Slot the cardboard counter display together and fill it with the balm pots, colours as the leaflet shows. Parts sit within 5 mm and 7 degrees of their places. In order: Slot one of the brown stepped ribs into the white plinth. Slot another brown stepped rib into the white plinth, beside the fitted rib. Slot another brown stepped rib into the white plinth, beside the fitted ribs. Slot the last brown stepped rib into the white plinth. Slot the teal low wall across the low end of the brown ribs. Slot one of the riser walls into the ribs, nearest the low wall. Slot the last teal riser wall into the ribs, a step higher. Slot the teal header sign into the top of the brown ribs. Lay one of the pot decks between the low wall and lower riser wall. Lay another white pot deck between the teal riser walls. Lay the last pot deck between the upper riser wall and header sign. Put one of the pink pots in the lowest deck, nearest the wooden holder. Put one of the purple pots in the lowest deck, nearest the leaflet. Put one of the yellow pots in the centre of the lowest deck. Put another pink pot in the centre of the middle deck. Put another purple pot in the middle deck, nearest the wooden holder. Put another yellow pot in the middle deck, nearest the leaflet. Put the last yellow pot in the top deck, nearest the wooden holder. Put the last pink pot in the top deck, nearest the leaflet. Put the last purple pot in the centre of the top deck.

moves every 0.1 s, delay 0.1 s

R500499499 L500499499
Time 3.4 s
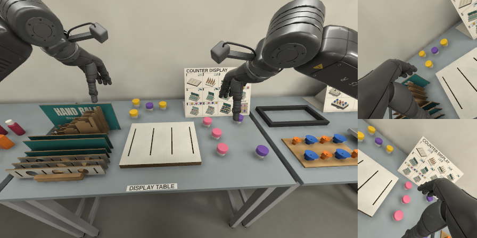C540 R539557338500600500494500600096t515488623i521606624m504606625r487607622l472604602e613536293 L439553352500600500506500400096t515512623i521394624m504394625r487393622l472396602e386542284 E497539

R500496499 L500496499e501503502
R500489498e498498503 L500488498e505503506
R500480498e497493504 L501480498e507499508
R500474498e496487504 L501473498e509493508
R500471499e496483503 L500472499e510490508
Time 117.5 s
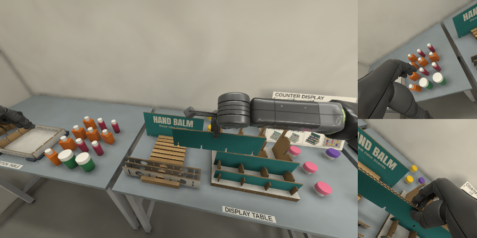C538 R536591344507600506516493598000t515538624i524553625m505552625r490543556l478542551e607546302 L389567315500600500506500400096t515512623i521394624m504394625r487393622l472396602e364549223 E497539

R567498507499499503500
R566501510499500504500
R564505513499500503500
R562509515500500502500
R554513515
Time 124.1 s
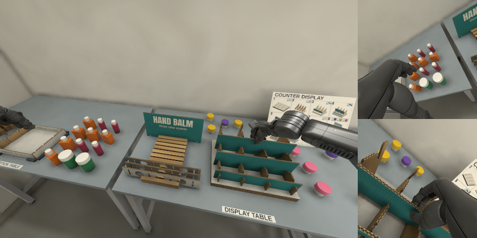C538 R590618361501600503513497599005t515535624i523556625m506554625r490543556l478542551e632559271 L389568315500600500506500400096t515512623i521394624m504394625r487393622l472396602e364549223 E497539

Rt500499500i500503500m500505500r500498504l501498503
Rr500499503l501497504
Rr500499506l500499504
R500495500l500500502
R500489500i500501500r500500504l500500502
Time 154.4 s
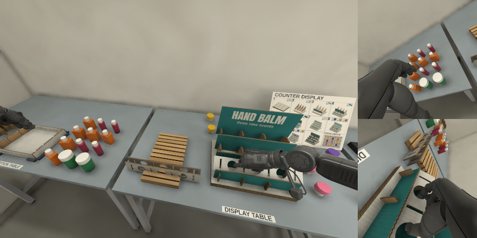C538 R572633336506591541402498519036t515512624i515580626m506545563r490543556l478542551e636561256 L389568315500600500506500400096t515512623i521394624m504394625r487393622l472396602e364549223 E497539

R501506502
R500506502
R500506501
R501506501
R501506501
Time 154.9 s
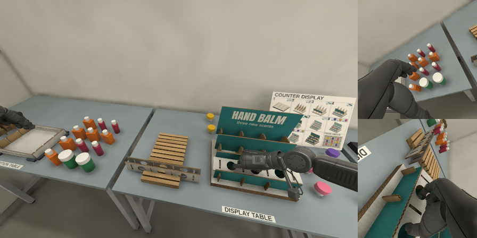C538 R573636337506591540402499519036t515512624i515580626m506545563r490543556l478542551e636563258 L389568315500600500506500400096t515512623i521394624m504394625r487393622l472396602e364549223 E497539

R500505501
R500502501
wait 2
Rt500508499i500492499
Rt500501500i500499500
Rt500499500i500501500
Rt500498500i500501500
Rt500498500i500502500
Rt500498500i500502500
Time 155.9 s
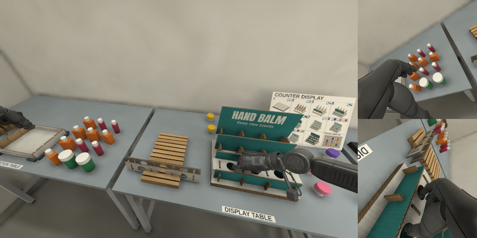C538 R573638337506591541402498519040t515509624i515583625m506545563r490543556l478542551e636563258 L389568315500600500506500400096t515512623i521394624m504394625r487393622l472396602e364549223 E497539

Rt500494500i500507500m500499504r500499502l500499501
Rm500498507r500498506l500500503
Rm500498507r500499504l500499503
Rm500500506r500497504l501498505
R500498499m500500504r500498504l501498504
R500493497l500500503
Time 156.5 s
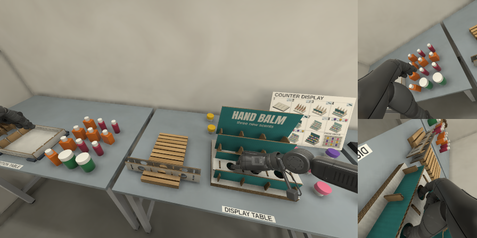C538 R573638337506591541402498519048t515504624i515589625m506543571r490541561l478540555e636563258 L389568315500600500506500400096t515512623i521394624m504394625r487393622l472396602e364549223 E497539

R499487495m500500502l500500502
R499482493r500500502
R494476494500500499500t500498500i500502500l501500501
R484469497502500496500r500501502l501500501
R470465500504501494500
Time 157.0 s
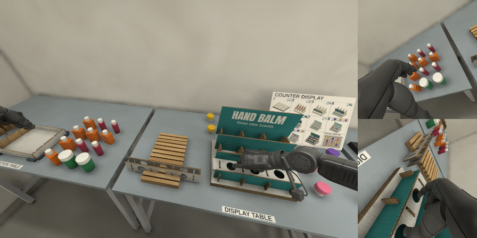C538 R572632335506591541402499519048t515503624i515590625m506543574r490539565l478539559e637561255 L389568315500600500506500400096t515512623i521394624m504394625r487393622l472396602e364549223 E497539

R454466501506501494500e493503526
R442471502507501494500e487506542
R436477502508501494500e480513553
R434484501508501495500e468520561
R433491500509501496500e458523564
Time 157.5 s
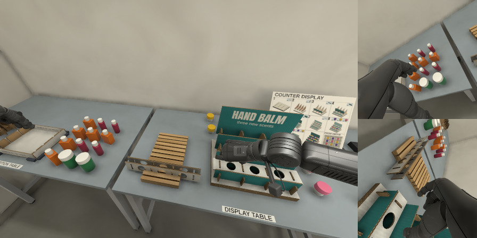C538 R548615335517585550402508520051t515502624i515591625m506543574r490540566l479539560e632563271 L389567315500600500506500400096t515512623i521394624m504394625r487393622l472396602e364549223 E497539

R431497499510501496500
R432502498511500497500
R432508497512499497500
R433514496514499497500
R435521495515499498500e429534528
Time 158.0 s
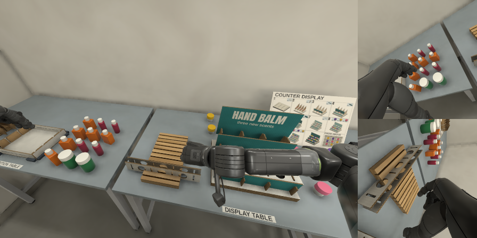C538 R518614335522575562403510522051t515502624i515591625m506543574r490540566l479539560e605577300 L389568315500600500506500400096t515512623i521394624m504394625r487393622l472396602e364549223 E497539

R438528495516498499500e432534516
R441534495517497499500e437535506
R445541495518497499500e441537497
R451545496518497500500e449535490
R460546498518496500500e458532485
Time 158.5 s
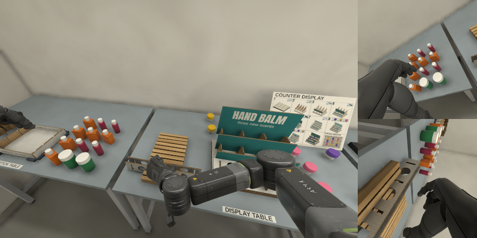C538 R483628333523553582403507523051t515502624i515591625m506543574r490540566l479539560e571594308 L389568315500600500506500400096t515512623i521394624m504394625r487393622l472396602e365549223 E497539

R471543501517496500500e469525484
R483537505514497500500e479518487
R492526507509497500500
R499515505
R501505502
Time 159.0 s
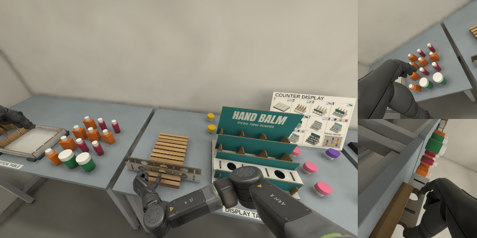C538 R468646335519530593402501519051t515502624i515591625m506543574r490540566l479539560e557606302 L389568315500600500506500400096t515512623i521394624m504394625r487393622l472396602e365549223 E497539

hold
hold
hold
hold
R502499500
hold
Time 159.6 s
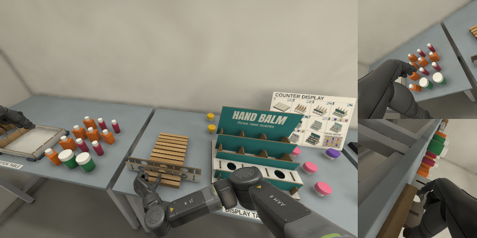C538 R468647335518530594402501518051t515502624i515591625m506543574r490540566l479539560e557606302 L389568315500600500506500400096t515512623i521394624m504394625r487393622l472396602e365549223 E497539

R502499501
hold
hold
hold
R503501505500501501500
R504502510
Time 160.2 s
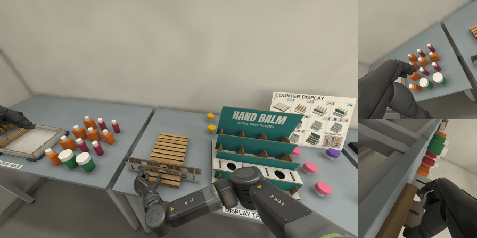C538 R469647336518530594402501518051t515502624i515591625m506543574r490540566l479539560e557606302 L389568315500600500506500400096t515512623i521394624m504394625r487393622l472396602e365549223 E497539

R504503512
R503502511501500501500
hold
hold
R501499500
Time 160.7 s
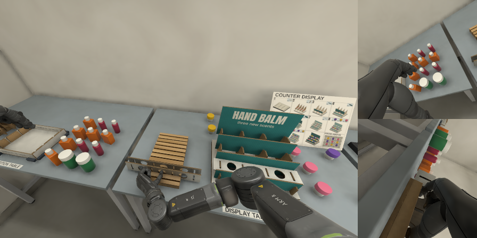C538 R470648340518529594402499519051t515502624i515591625m506543574r490540566l479539560e558606302 L389568315500600500506500400096t515512623i521394624m504394625r487393622l472396602e365549223 E497539

Rt500504500i500498500
Rt500506500i500495500
Rt500506500
Rt500505500i500495500
Rt500505500i500495500
Rt500505500i500495500
Rt500504500i500495500
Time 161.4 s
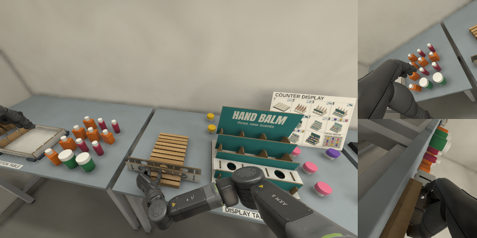C538 R470648340518529594402499519039t515509624i515584625m506543574r490540566l479539560e558606302 L389568315500600500506500400096t515512623i521394624m504394625r487393622l472396602e365549223 E497539

Rt500499500i500499500
Rt500504500i500495500m500500499r500500499
Rt501510499i501491499m500500497r500500497l500500497
Rt501514499i501488499
R501496500m500500497r500500497l501500497
R500491500t501514499i501486499m500500497r500500497l501501498
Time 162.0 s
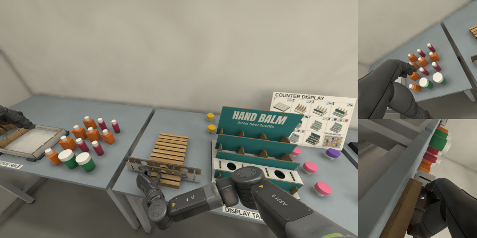C538 R470648340518529594402499519035t515512624i515581625m506543572r490540564l479539557e558606302 L389568315500600500506500400096t515512623i521394624m504394625r487393622l472396602e365549223 E497539

R500485500m500500497l501501498
R501481500m500500497r500500497l500500498
R501477500m500500497l500500498e501489508
R501476500m500500497r500501497l500500498
R501485499
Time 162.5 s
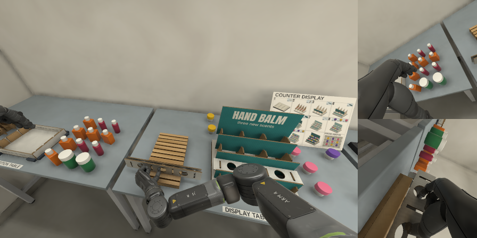C538 R470641340518529594402499519035t515512624i515581626m506543567r490540560l479540554e559603304 L389568315500600500506500400096t515512623i521394624m504394625r487393622l472396602e365549223 E497539

R501494500m500500497r500501498l500501498
hold
R501499500m500501498r500501498
hold
hold
Rm500501500r499502499l500501499
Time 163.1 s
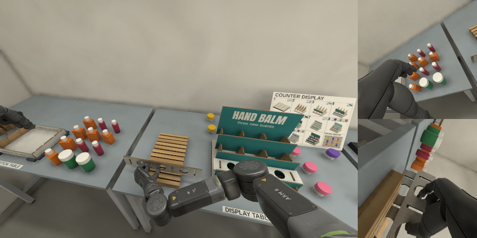C538 R470637340518529594402499519035t515512624i515581626m506544563r490542557l478541551e559601305 L389568315500600500506500400096t515512623i521394624m504394625r487393622l472396602e365549223 E497539

R501499499
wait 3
R502488498496500500500
R505475496491500501500
R512463492487501502500e515482511
R521458488484501503500e522477512
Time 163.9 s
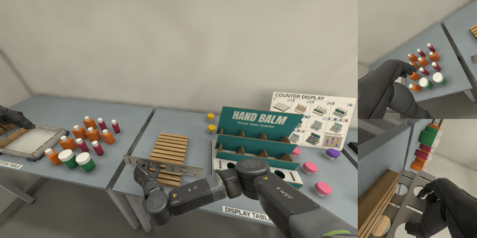C538 R470633339518534592402500519036t515512624i515581626m506545563r489543556l478542550e561599306 L389568315500600500506500400096t515512623i521394624m504394625r487393622l472396602e365549223 E497539

R534454486481501503500e534473511
R546455486479500503500e545471506
R557461490479500503500e558470499
R562468495481501503500e565469491
R566476501482501503500e571469480
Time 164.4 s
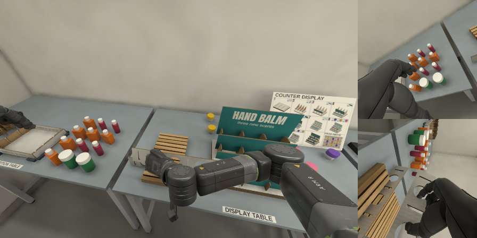C538 R488613332516563576402501519036t515512624i515581626m506545563r489543556l478542550e581586310 L389568315501600500506500400096t515512623i521394624m504394625r487393622l472396602e365549223 E497539

R568482505484501503500e574468468
R569488508485501503500
R569491512487501503500
R568496515488500503500
R568499518489500503500
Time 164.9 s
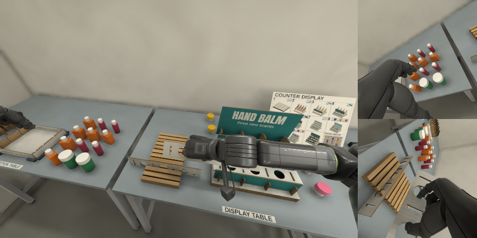C538 R521606334512582556402501520036t515512624i515581626m506545563r489543556l478542550e616571292 L389568315500600500506500400096t515512623i521394624m504394625r487393622l472396602e364549223 E497539

R567502520490500502500
R566505521491501502500
R564508522492500502500t499514498
R561511523494500501500
R554513522
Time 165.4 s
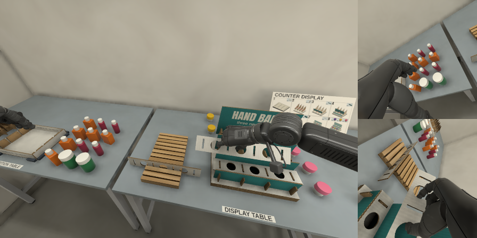C538 R551607343509590543402501520036t515512624i515581626m506545563r489543556l478542550e632562270 L389568315500600501506500400096t515512623i521394624m504394625r487393622l472396602e364549223 E497539

R545513520499500500500
R533514516
R522512512t502514499
R510508507
R503502503
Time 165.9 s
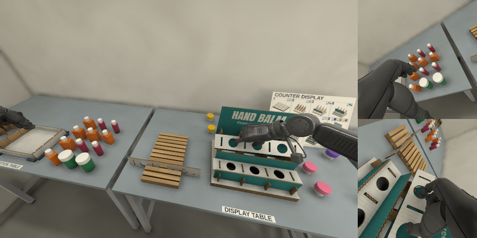C538 R575615352508591540402500519036t514512624i515581626m506545563r489543556l478542550e633562265 L389568315500600500506500400096t515512623i521394624m504394625r487393622l472396602e364549223 E497539

hold
hold
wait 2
R499500500
hold
hold
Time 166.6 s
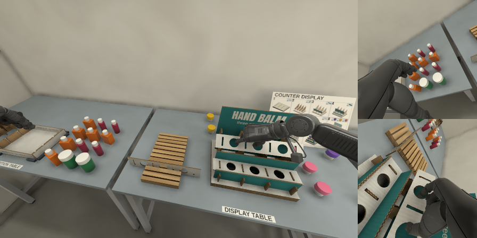C538 R576615353509591540402501520036t515512624i515581626m506545563r489543556l478542550e633563266 L389568315500600500506500400096t515512623i521394624m504394625r487393622l472396602e364549223 E497539

hold
R500500500
R500503500
R501505499500500501500
R501506499
R502506499
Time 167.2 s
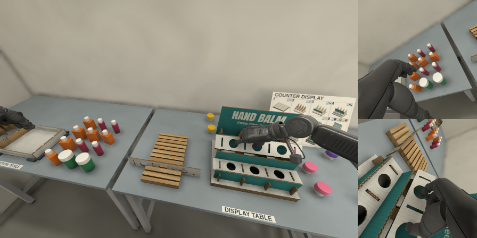C538 R575617353508591540402500519036t515512624i515581626m506545563r489543556l478542550e633563265 L389568315500600500506500400096t515512623i521394624m504394625r487393622l472396602e364549223 E497539

R501506499
R500505500
R500505500
R500506500
R500506500
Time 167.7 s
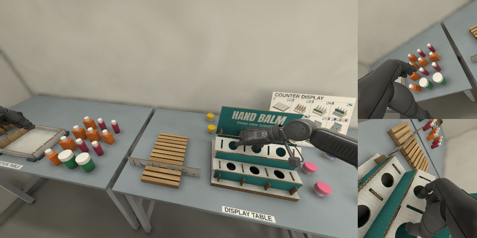C538 R576620353508591540402500520036t515512624i515581626m506545563r489543556l478542550e633564265 L389568315500600500506500400096t515512623i521394624m504394625r487393622l472396602e364549223 E497539

R500506500
R500505500
R500505501
R501505502
R501505503
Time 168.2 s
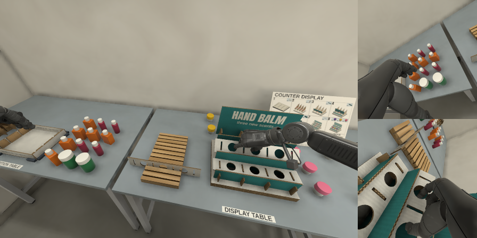C538 R576623353508591540402500519036t515512624i515581626m506545563r489543556l478542550e633565266 L389568315500600500506500400096t515512623i521394624m504394625r487393622l472396602e364549223 E497539

R501505502
R500506501
R500506501
R501506501e500499501
R501506501e500499501
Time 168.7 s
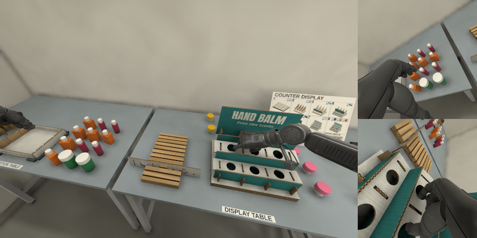C538 R576626354508591540402500519036t515512624i515581626m506545563r489543556l478542550e633566267 L389568315500600500506500400096t515512623i521394624m504394625r487393622l472396602e364549223 E497539

R501505501e500499501
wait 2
Rt502512499i501488499
Rt501506500i501494500
Rt500499500i500501500
hold
Rt500498500i500502500
Rt500498500i500502500
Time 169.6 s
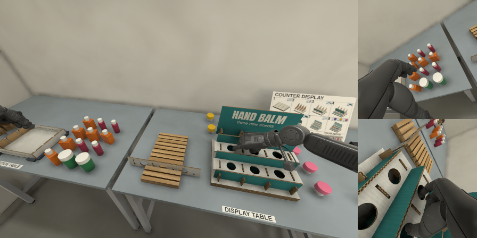C538 R576627354508591540402500519039t515510624i515583626m506545563r489543556l478542550e633565267 L389567315500600500506500400096t515512623i521394624m504394625r487393622l472396602e364549223 E497539

Rt500496500i500504500
Rt500494500i500506500m500499505r500498504l500498503
Rm500500506r500499503
Rm500500506r500498507l501498506
Rm500500506r500499504l501499503
R500496499m500499505
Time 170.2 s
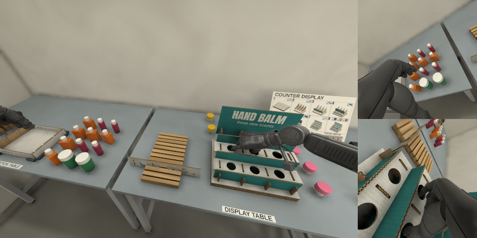C538 R576627354508591540402500520048t515504624i515590626m506545569r490541561l478540555e633565267 L389567315500600500506500400096t515512623i521394624m504394625r487393622l472396602e364549223 E497539

R499491496r500500502l500500502
R499485494
R498481492t501498500i500502500m500500501r500500502
R490475492502501499500r500500502l501500502
R479470493505501497500t500498500
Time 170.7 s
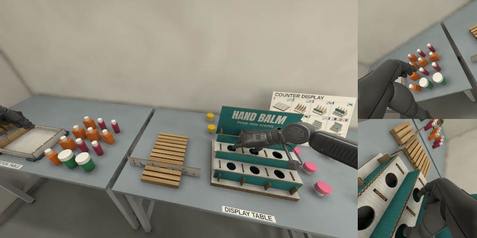C538 R575621351508591540402500520049t515503624i515591626m506544574r490541564l478539558e634563265 L389567315500600500506500400096t515512623i521394624m504394625r487393622l472396602e364549223 E497539

R464468494507501495500
R451471493508500494500r500499501
R441475491508500495500
R437480490509501495500
R436485490509501496500
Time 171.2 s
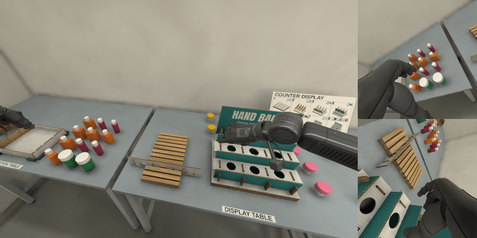C538 R553607348516584551402506521051t515502624i515591626m506544574r490540566l479539559e631562271 L389567315500600500506500400096t515512623i521394624m504394625r487393622l472396602e364549223 E497539

R434489490510500496500e466512550
R434495490510500496500e459516552
R434501489511500497500e450519551
R435508489511500497500
R435512489512500497500
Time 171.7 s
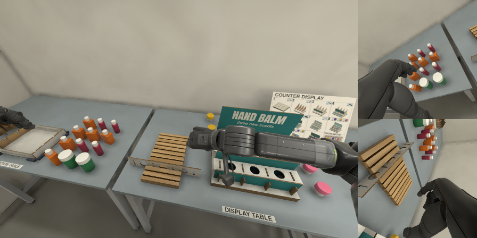C538 R520604343522573565403509523051t515502624i515591626m506544574r490540566l479539559e613570295 L389568315500600500506500400096t515512623i521394624m504394625r487393622l472396602e364549223 E497539

R438519490512499498500
R439525490513499498500
R444532491514498499500e439532512
R447538492514498499500e444532504
R453546494514498499500e451534495
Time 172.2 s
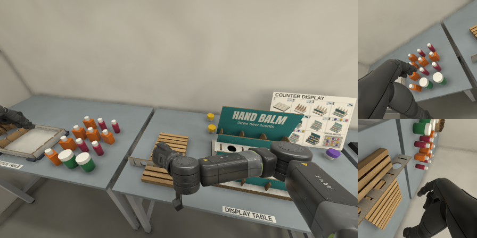C538 R489615339523556579403507524051t515502624i515591626m506544574r490540566l479539559e581585310 L389568315500600500506500400096t515512623i521394624m504394625r487393622l472396602e365549223 E497539

R458551496515497500500e457535489
R467553500515497500500e467532485
R476551504514497501500e475528484
R486543508511497501500
R495535512508497500500
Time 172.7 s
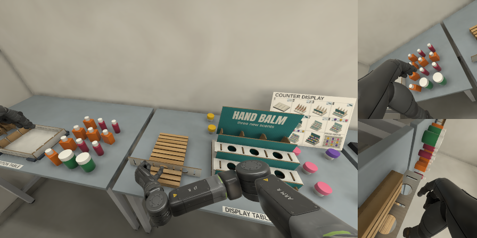C538 R470639339520535591402501521051t515502624i515591626m506544574r490540566l479539559e561601305 L389568315500600500506500400096t515512623i521394624m504394625r487393622l472396602e365549223 E497539

R500522511505498500500
hold
hold
hold
hold
hold
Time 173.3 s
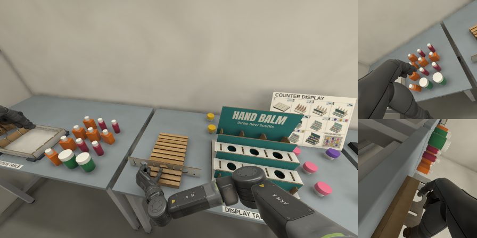C538 R469647342518530594402500519051t515502624i515591626m506544574r490540566l479539559e558606302 L389568315500600500506500400096t515512623i521394624m504394625r487393622l472396602e365549223 E497539

R502500501
hold
R502499501
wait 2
R503502504
R505504509500499500500
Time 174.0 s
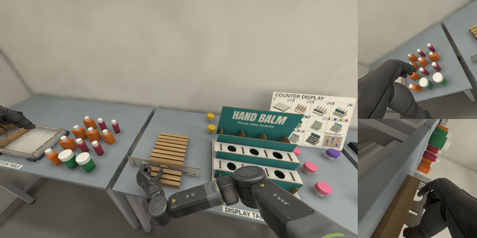C538 R470647343518530594402500519051t515502624i515591626m506544574r490540566l479539559e559605302 L389568315500600500506500400096t515512623i521394624m504394625r487393622l472396602e365549223 E497539

R505504511
R503502510
R502501506
hold
R501499500
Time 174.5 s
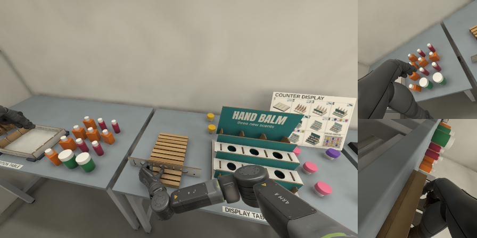C538 R471648347518530594402500518051t515502624i515591626m506544574r490540566l479539559e560605303 L389568315500600500506500400096t515512623i521394624m504394625r487393622l472396602e365549223 E497539

Rt500502500i500499500
Rt500505500i500497500
Ri500497500
Rt500504500i500497500
Rt500504500i500497500
Rt500504500i500496500
Rt500504500
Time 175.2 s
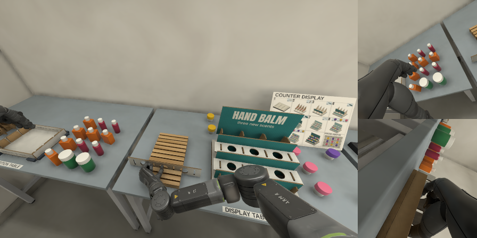C538 R471648347518530594402500518042t515508624i515587626m506544574r490540566l479539559e560605303 L389568315500600500506500400096t515512623i521394624m504394625r487393622l472396602e365549223 E497539

Rt500504500i500496500
Rt500504500i500496500
Ri500496500
Rt500501500i500498500
Rt500506500i500494500m500500498r500500498l500500499
Rt501511499i501489499m500500497r500500497l500500497
Rt501512499i501488499m500500497l501500497
R501498500t501514498i501487498m500500497r500500497
R501495500m500500497r500500497l501501498
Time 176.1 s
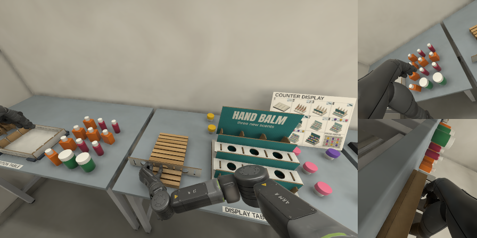C538 R471648347518530594402500518035t515513624i515582626m506544572r490540564l479539557e560605303 L389568315500600500506500400096t515512623i521394624m504394625r487393622l472396602e365549223 E497539

R501491500m500500497l500500498
R500486500i501487499m500500497r500500497l500500498e499493506
R500481500m500500497l500500498e500490507
R501477500m500500497r500501497l500501498e501490507
R501477500e502491506
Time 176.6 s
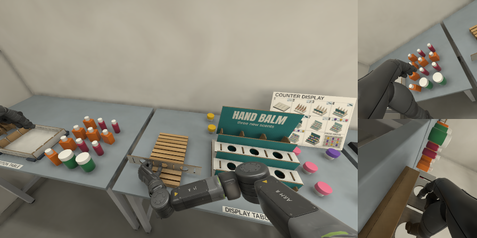C538 R471643347517530594402500518035t515513624i515582625m506544567r490540560l479540554e561602304 L389568315500600500506500400096t515512623i521394624m504394625r487393622l472396602e365549223 E497539

R501484500i501486499m500500497r500501498l500501498
hold
hold
Rm500501499r500501499l500501499
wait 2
Rr500502499
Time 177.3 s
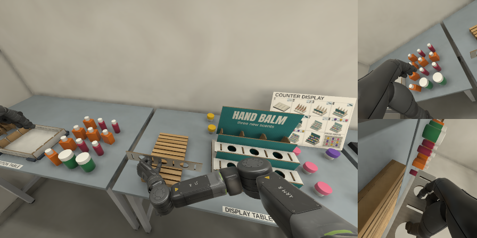C538 R471637347518530594402500518035t515513624i515582625m506545562r490542556l478542551e562600306 L389568315500600500506500400096t515512623i521394624m504394625r487393622l472396602e365549223 E497539

R501499499
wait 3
R501484499
R500468499
R500455500e501480512
R502452499e501477513
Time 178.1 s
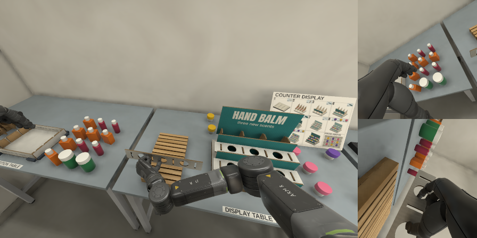C538 R470631347517530594402500518035t515513624i515582625m506545562r490543556l478542551e562598307 L389568315500600500506500400096t515512623i521394624m504394625r487393622l472396602e365549223 E497539

R506451494e503477512
R511454488
R514460483
R516465481
R515473483
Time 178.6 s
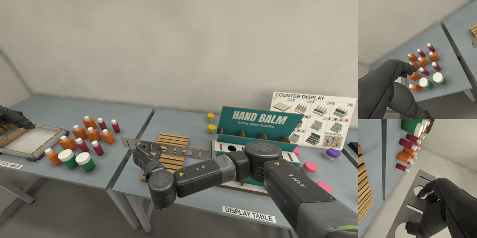C538 R473610343517530594402500518035t515513624i515582625m506545562r490543556l478542551e565587312 L389568315500600500506500400096t515512623i521394624m504394625r487393622l472396602e365549223 E497539

R512478486
R507488492
hold
R501499500
hold
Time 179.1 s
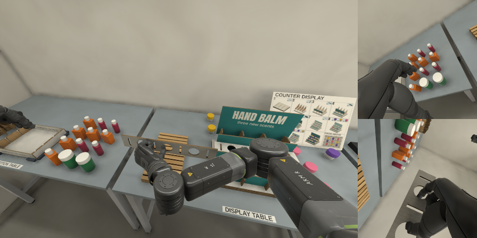C538 R478600337517530594402500518035t515513624i515582625m506545562r490543556l478542551e568585313 L389567315500600500506500400096t515512623i521394624m504394625r487393622l472396602e365549223 E497539

hold
E508502
E532508
E565516
E596524
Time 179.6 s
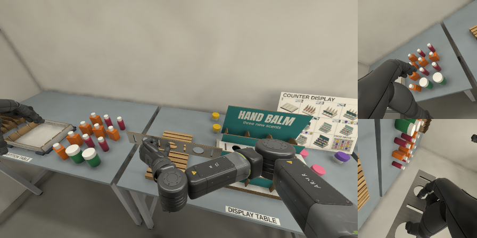C539 R486599338524530592403500525035t515513624i515582625m506545562r490543556l478542551e573585309 L396567323500600500499500400096t515512623i521394624m504394625r487393622l472396602e364549233 E501540

E614528
E615528
E599524
E567517
hold
